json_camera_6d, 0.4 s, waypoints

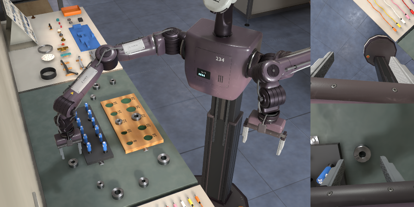R -383 228 1801, 2 78 62, -91 26 -31, 69. L 364 141 1350, 1 78 62, -86 -31 41, 110. Base. Camera 1350, -1 -79 -62
{"right": {"position": [-0.383, 0.228, 1.801], "rotation": [0.404, 0.562, -0.722, -0.914, 0.263, -0.308], "gripper": 0.069}, "left": {"position": [0.364, 0.141, 1.350], "rotation": [-0.514, 0.537, -0.669, -0.858, -0.309, 0.411], "gripper": 0.110}, "base": [0.000, 0.000, 0.000]}

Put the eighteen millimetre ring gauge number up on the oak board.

{"right": {"position": [-0.384, 0.238, 1.810], "rotation": [0.403, 0.561, -0.723, -0.915, 0.259, -0.310], "gripper": 0.069}, "left": {"position": [0.365, 0.139, 1.351], "rotation": [-0.514, 0.536, -0.669, -0.858, -0.309, 0.411], "gripper": 0.110}, "base": [0.000, 0.000, 0.000]}
